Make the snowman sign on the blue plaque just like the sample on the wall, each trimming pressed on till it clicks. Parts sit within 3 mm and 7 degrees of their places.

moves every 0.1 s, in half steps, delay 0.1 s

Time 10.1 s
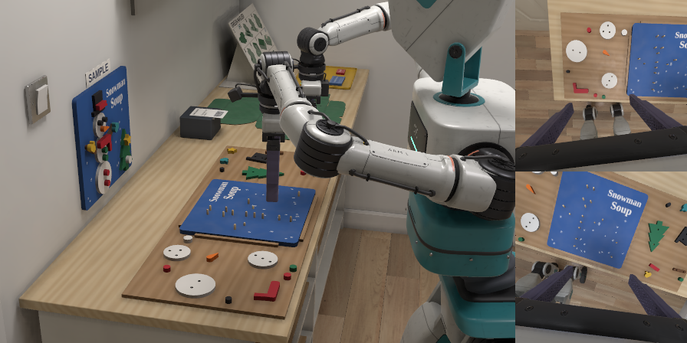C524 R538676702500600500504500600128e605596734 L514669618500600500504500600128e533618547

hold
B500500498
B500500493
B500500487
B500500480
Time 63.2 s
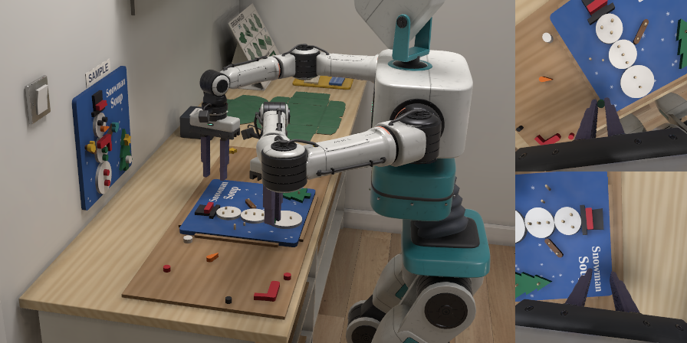C524 R477708721499600500410499544041e538638761 L514707653501600499557500582017e518638575

R512500626500524500500e541496565 L456502618
R512502626500524500500 L464502598
R512498626500524500500 L476500567
R515502623501524499500 L486508536
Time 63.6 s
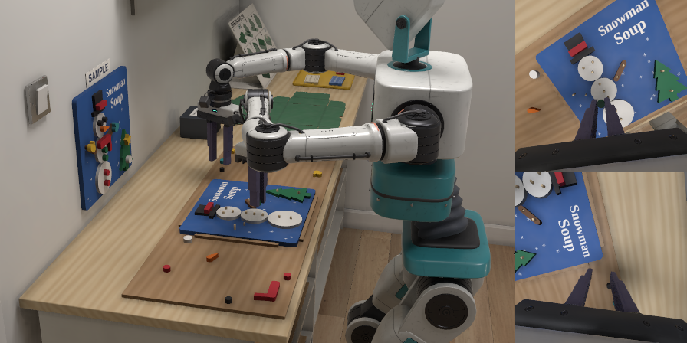C524 R479708749500600499420500560041e547638777 L505707676501600499557500582017e510639600

R513504618501524499500 L492514512
R509512599501520499500 L496514502
R507526569501512501500
R503526535501506501500e507506507
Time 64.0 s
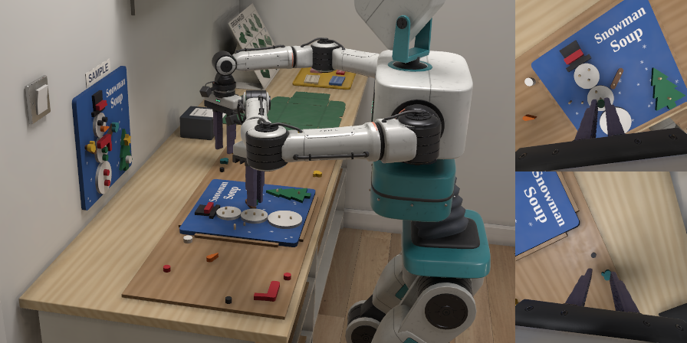C524 R481710772500600500430500572041e554639784 L504709679500600500557500582017e510640604

R501514514e501498501
hold
hold
hold
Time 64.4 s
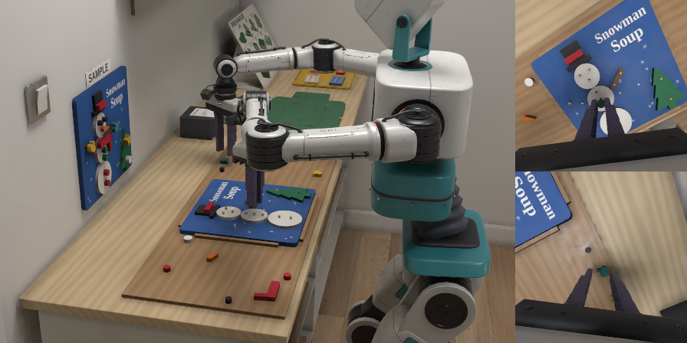C524 R481713775500600500432500573041e555640785 L504709679500600500557500582017e510640604

R500516503 L500514500
R499532504 L500526500500500500492
R499536504 L500526500500500500492
R499528501 L500518500500500500492
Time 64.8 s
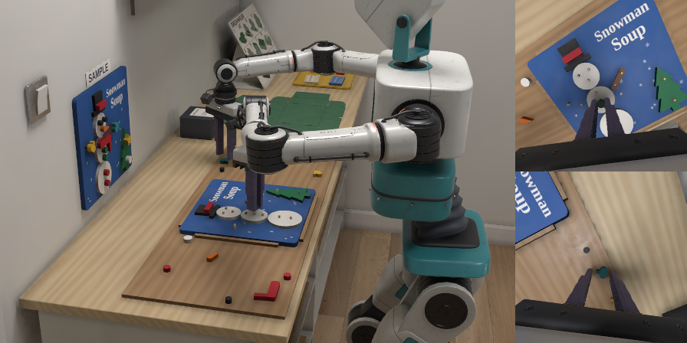C524 R481717776500600500432500573041e555642785 L504713679500600500557500582017e510642604

R500518500 L500514500
R500510500 L500512500
hold
R500502500 L500502500
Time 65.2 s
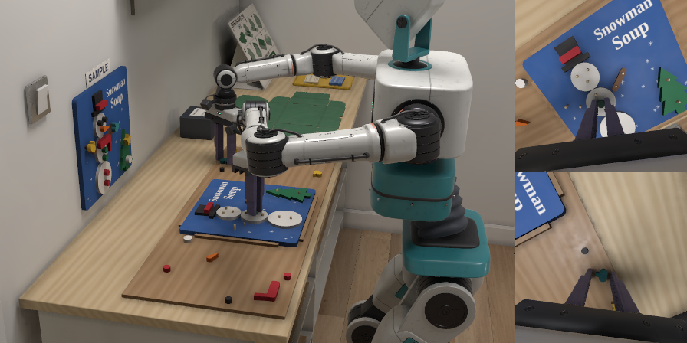C524 R481721776500600500431500573041e555644784 L504716679500600500557500582016e510643604

hold
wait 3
L500506500
L500512500
hold
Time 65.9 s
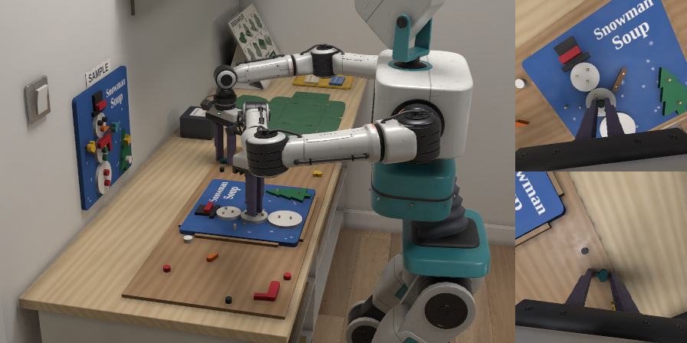C524 R481721776500600500431500573041e555644784 L504716679500600500557500582016e510644604

L500510500
hold
hold
L500504500
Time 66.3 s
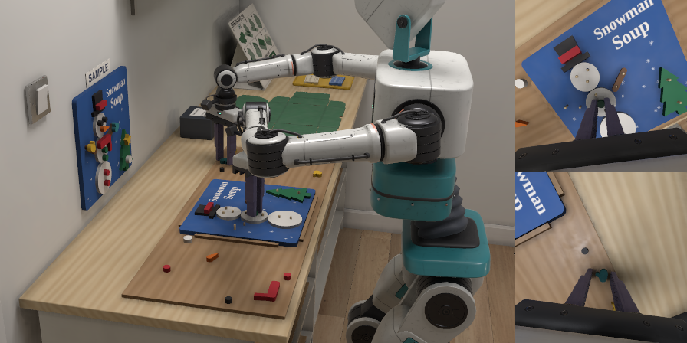C524 R481721776500600500431500573041e555644784 L504716679500600500557500582016e510644604

L500498500
hold
hold
hold
hold
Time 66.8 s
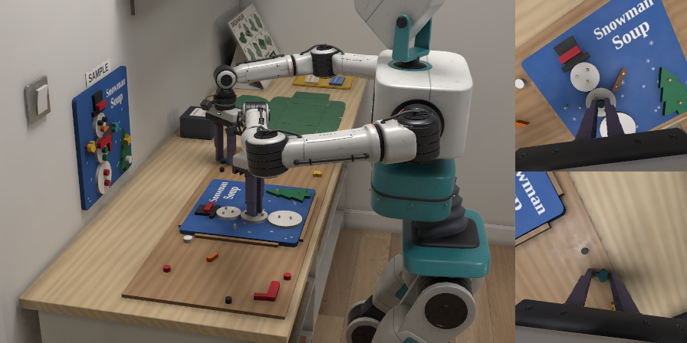C524 R481721776500600500431500573041e555644784 L504716679500600500557500582016e510644604

R500500500500500500484 L500498500500500500515
L500498500500500500505
hold
hold
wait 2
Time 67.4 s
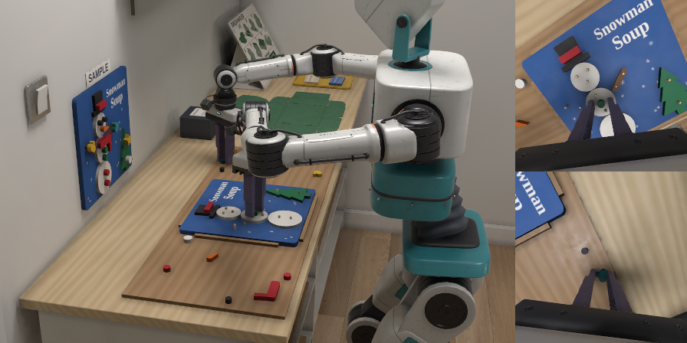C524 R481721776500600500431500573026e555644784 L504716679500600500557500582031e510644604

hold
hold
R500498500 L500498500
R500484500 L500480500
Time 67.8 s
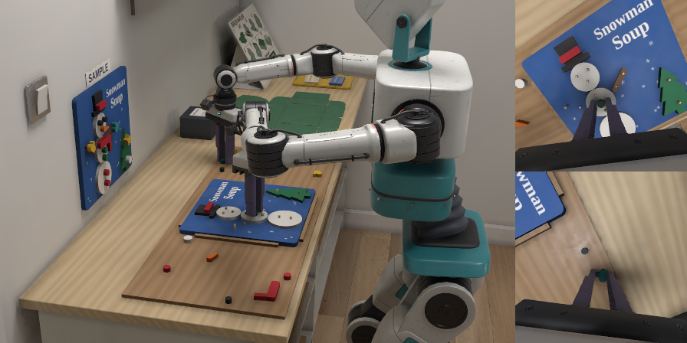C524 R481721776500600500431500573027e555644784 L504716679500600500557500582021e510644604

R501468499500502500500 L499462499
R504454487500510500500 L487464491500510500500
R507446469500522500500 L468476479500524500510
R512450437500544500500e500474503 L438488459500544500500e502482469
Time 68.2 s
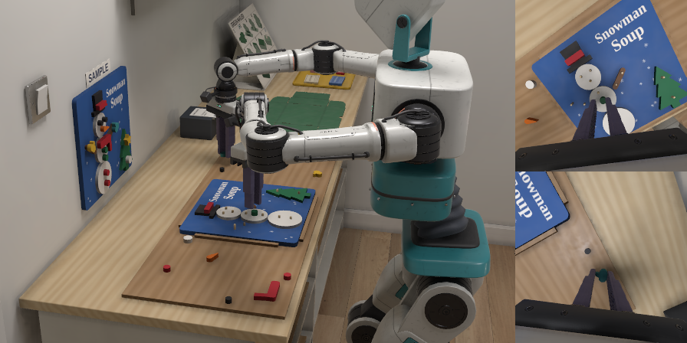C524 R481713774500600500436500577027e556641785 L502709677500600500562500579021e510641603

R518462410499564499500 L413496444500564500500
R521480394499574499500 L398502433500574500500
R521496392499578499500 L394502432500578500500
R524502392499578499500 L396504433500578500500
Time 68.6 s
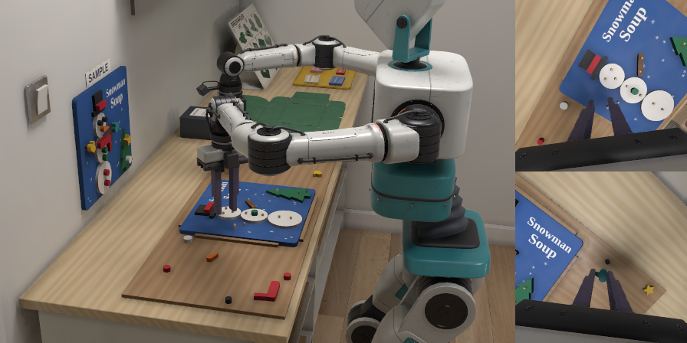C524 R486707754499600500478499598027e555638785 L483708664501600500591500541031e511639596

R524502392499580499500e474496476 L403508437500572503500
R523500390499580499500 L427520452500554503500e501502496
R521498392499580499500 L455528472500534503500
R523500393499578499500 L480520489500518503500
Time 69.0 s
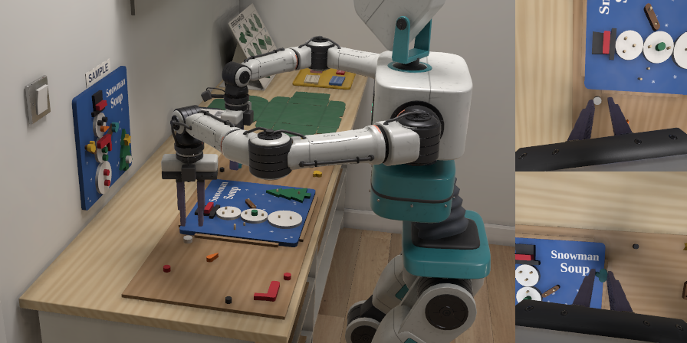C524 R491706730500600501537499593027e550637780 L465711652501600500600499496031e511640593

R524504394500578500500 L494510497499506501500
R521500394499578501500
R522500400497572500500
R516502427497554500500
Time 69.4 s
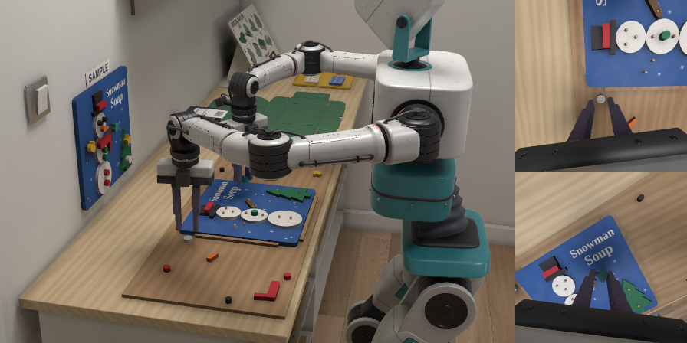C524 R496707707500600501582500557027e542637769 L463713651500600500600500491031e511640594

R510504457500534500500
R505510480500516500500
R501514496
hold
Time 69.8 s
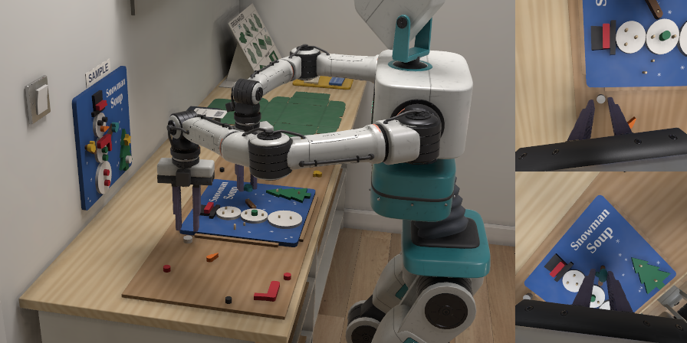C524 R499708699500600501593500538027e538639762 L463713651500600500600500491031e511640594

R499502501
hold
hold
R500514500 L501516501
R500526500500500500490 L500532503
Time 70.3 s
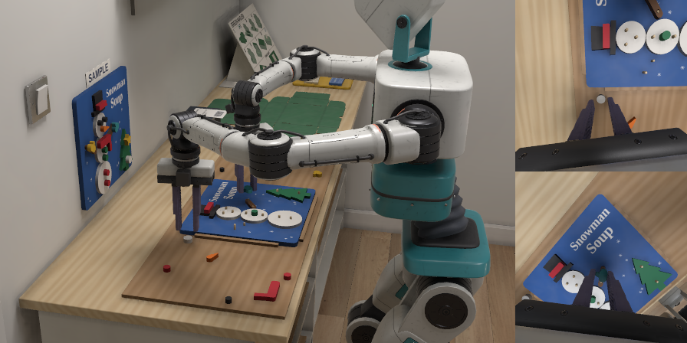C524 R498709699500600500592500538027e538639762 L463713651500600500600500491031e511640594

R499526499500498500490 L499536501
R499518499500498500490 L500528500
R500512500 L501518499
R500510500 L500510500
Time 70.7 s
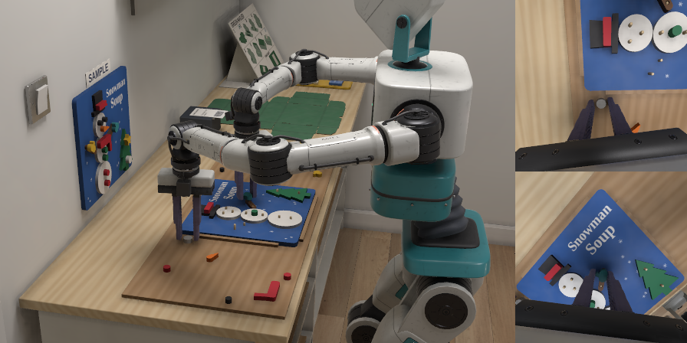C524 R498714699500600501592500539026e538642762 L463720652500600500600500491031e511644595

R500508500 L500506500
hold
hold
hold
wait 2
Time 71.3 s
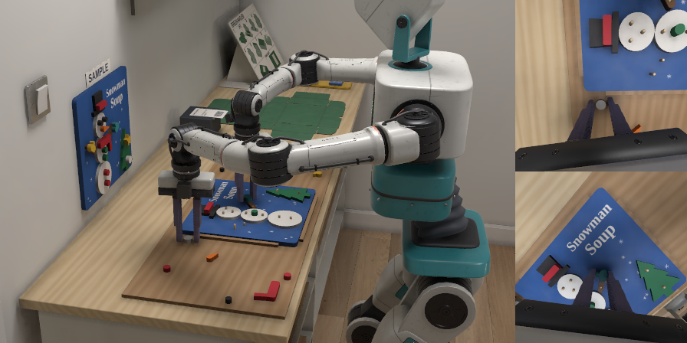C524 R498716699500600501592500539026e538643762 L463721652500600500600500491031e512645595

R500506500
R500512500
R500510500
hold
hold
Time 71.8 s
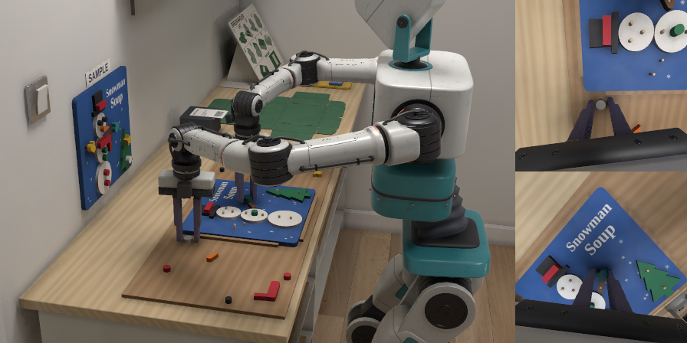C524 R498716699500600501592500539026e538643762 L463721652500600500600500491031e512645595

hold
hold
R500506500
R500502500
R500500500
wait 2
R500500500500502500515 L500500500500500500489
R500500500500502500505
R500500500500500500500
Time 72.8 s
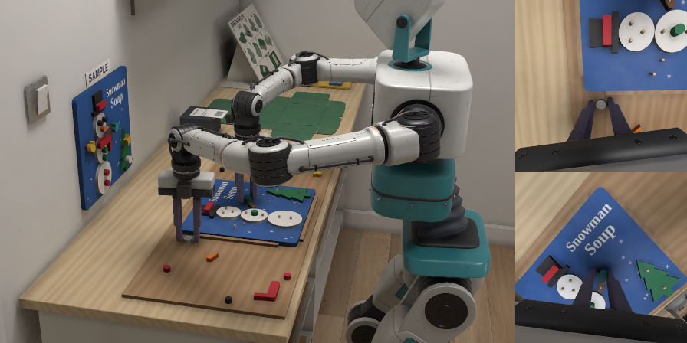C524 R498716699500600500592500539026e538643762 L463721652500600500600500491031e512645595

hold
L500500500
hold
R500488500 L500492500
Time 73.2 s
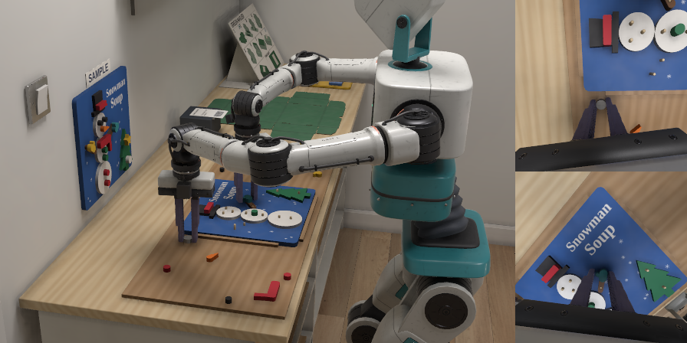C524 R498716699500600500592500539031e539643762 L463721652500600500600500491022e512645595

R500468500 L500476500
R499460507 L506460505
R498468523500498500500 L518448513
R493482551500494500514 L537448531
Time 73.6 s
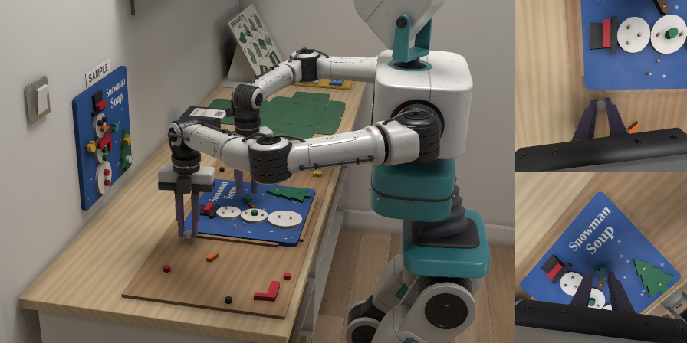C524 R498711700500600500592500539031e539641763 L464716652500600500600500491022e511643594

R489494585500490500500e532490554 L561458551e499476507
R487500608499488499500e542492563 L580472566e496482519
R486500618500486500500e545498561 L588488570e497496524
R485500619500486500500e546498556 L588498570e496500537
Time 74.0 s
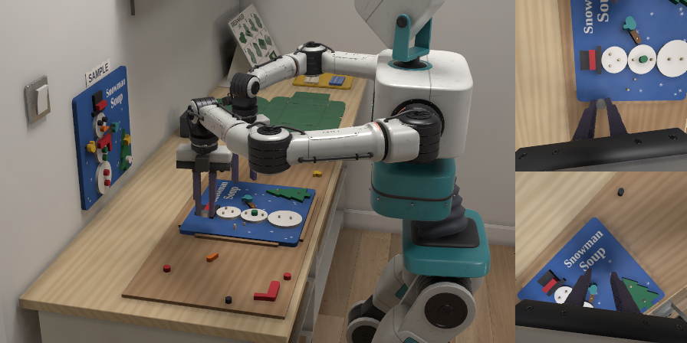C524 R496708716500600500589500545045e545639773 L476707662499600500600501491022e511638596

R486500618501488499500e544496549 L586500572e497502541
R488500619501488499500e540498540 L588500573e496502551
R488500619501486501500e538498535 L589502572e498502555
R485500619501486501500e537494531 L588500570e501502558
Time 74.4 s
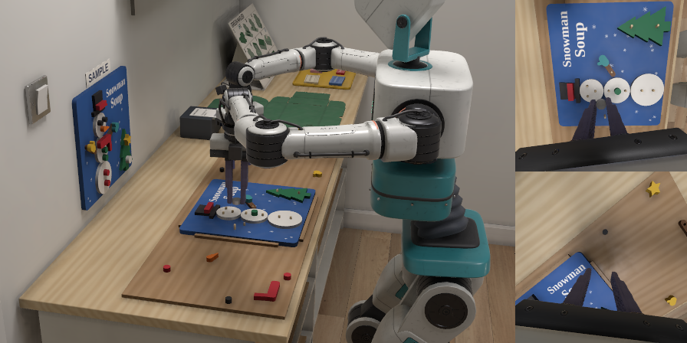C524 R492708742500600500585500553045e554638785 L495707678499600500600501491022e510638605

R485500619501486501500 L588500570e504504564
R486500618501488499500 L586500572e507502566
R486500618501488499500 L586500572e511500573
R486502618501486501500 L585500570
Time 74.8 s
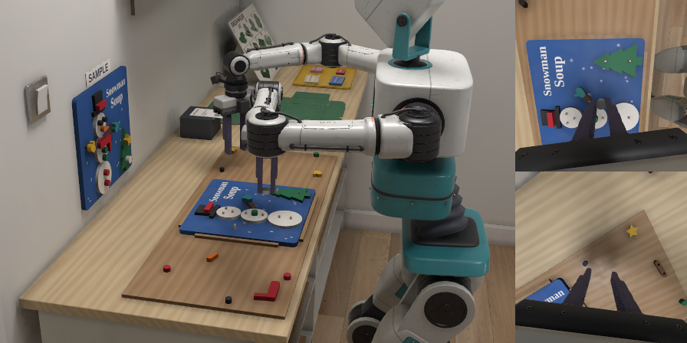C524 R489708768500600500579500562045e561637790 L514707694499600500600500491022e510638619

R486502615501486501500 L583498569
R489514594501490501500 L570502557
R491526563501492501500 L545504539
R494528533 L525506520
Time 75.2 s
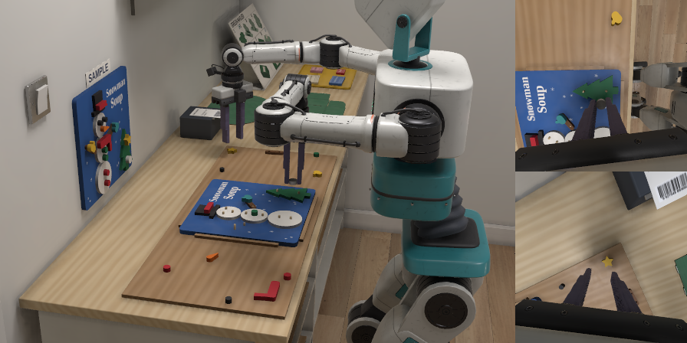C524 R486709792500600499573501569045e561639790 L531707709500600499600500491022e514639636

R496514513 L510512507
L501512501
L500506500501500499500
hold
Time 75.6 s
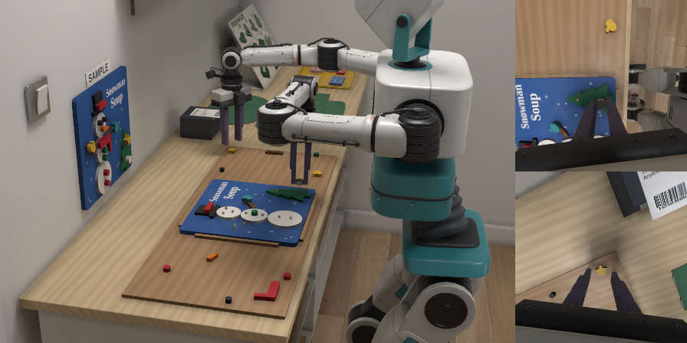C524 R485713797500600499571500570045e560640789 L534709712500600500600500491022e516640639

hold
R500516500 L500514500
R499532499 L500526500500500500490
R499536499 L500526500500500500490
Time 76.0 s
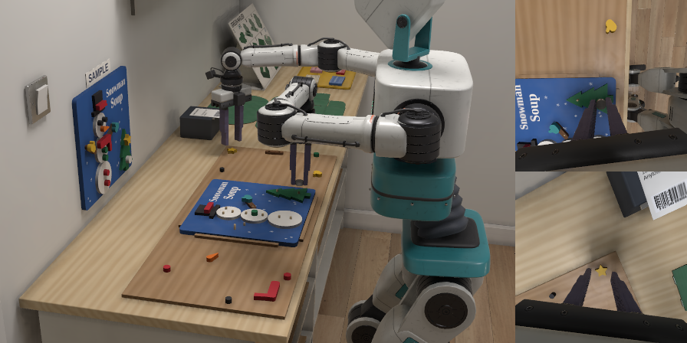C524 R485714797500600500571500570045e560641789 L534710712500600500600500491022e516641639

R499528499 L500518500500500500490
R501518501 L500514500
R500510500 L500512500
R500506500
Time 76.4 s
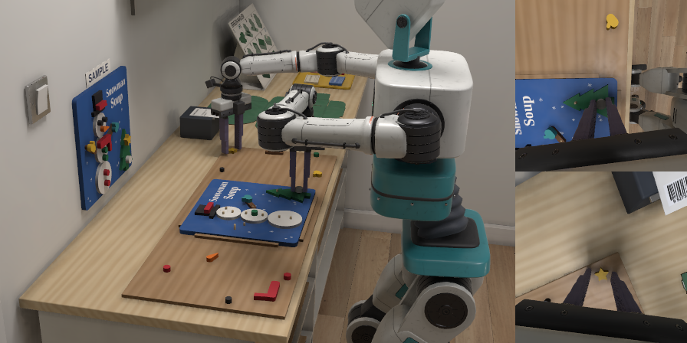C524 R485720797500600500571500570045e559644788 L534714712500600500600500492022e516644639

R500502500
hold
hold
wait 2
L500506500
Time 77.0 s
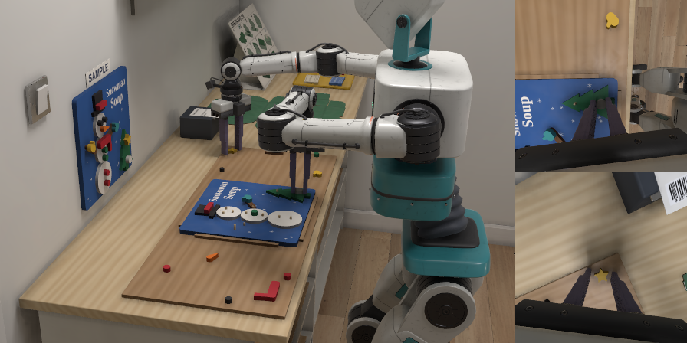C524 R485721797500600500571500570045e559644788 L534716712500600500600500492021e516644639

L500512500
L500510500
hold
L500510500500500500500
hold
L500508500
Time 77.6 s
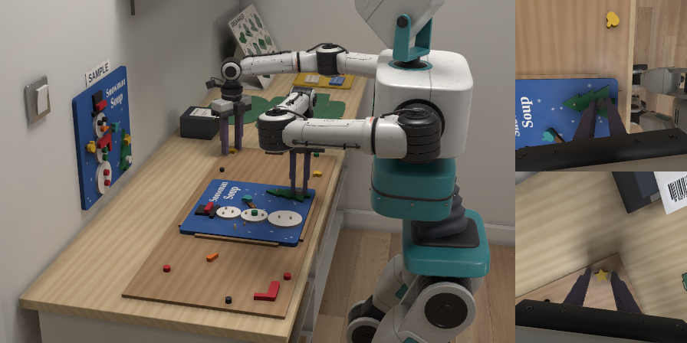C524 R485721797500600500571500570045e559644788 L534716712500600500600500491021e516644639

L500504500
L500498500
hold
hold
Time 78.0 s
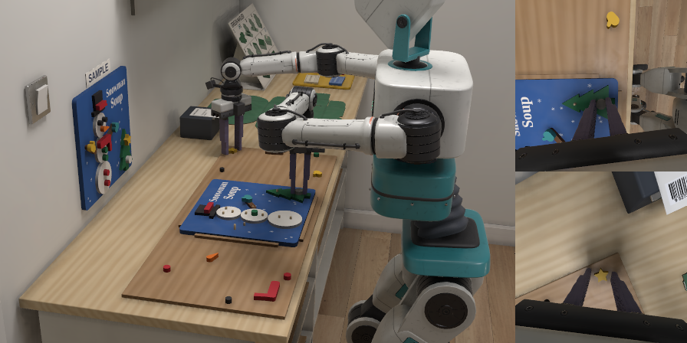C524 R485721797500600500571500570045e559644788 L534716712500600500600500491021e516644639

hold
hold
R500500500500500500483 L500498500500500500515
L500498500500500500505
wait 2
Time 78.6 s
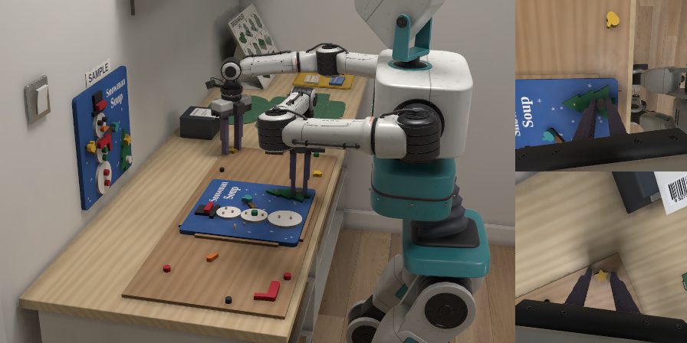C524 R485721797500600500571500570042e559644788 L534716712499600500600500491021e516644639

hold
hold
R500498500 L500498500
R500486500 L500480500e499484501
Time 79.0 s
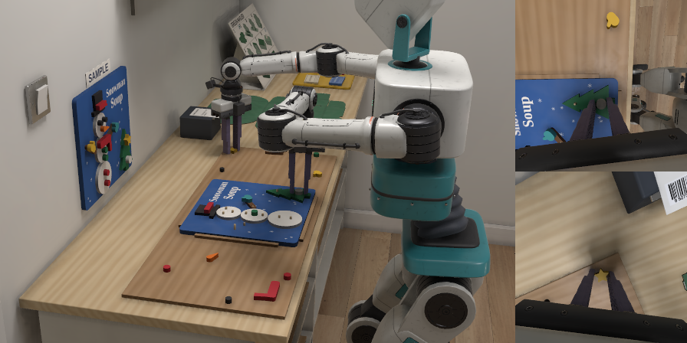C524 R485721797500600500571500570030e559644788 L534716712500600500600500491026e516644639

R500468497 L500462497e497474500
R506452484500498500500 L491462486500504500500
R514446464500496500500 L479474470500510500503
R526452434500494500500e531476523 L461488442500520500500
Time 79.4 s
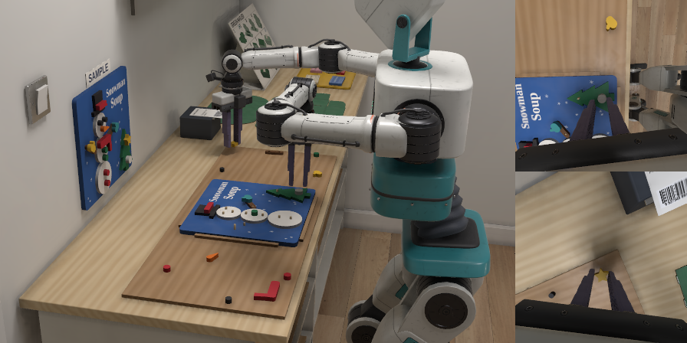C524 R486713794500600500571500571030e560641789 L532709710499600500599501489026e515640638

R536464405500492500500e529478522 L443498417500528500500
R544480388500490497500e526488516 L433500405499532499500
R548492384499488499500e512496508 L430500402499532499500
R548500384499490499500e507502504 L428500401500532500500
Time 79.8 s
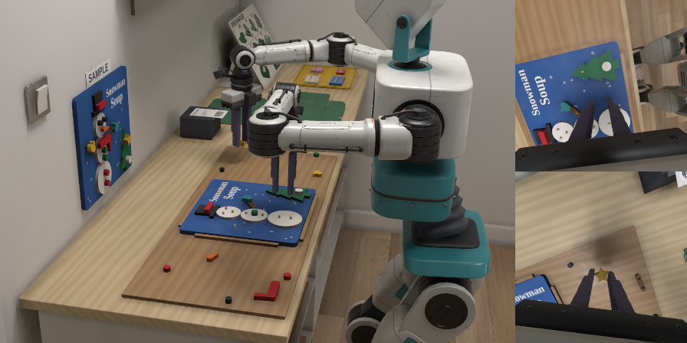C524 R494707773499600501566500575030e566637794 L520708691500600500595500468029e510639620

R546502382499490499500e493500496 L430500399500534500500
R546504379497488497500 L430502399497534500500
R545502381497488497500 L431500401497534500500
R546500382499490499500 L431500401499534501500
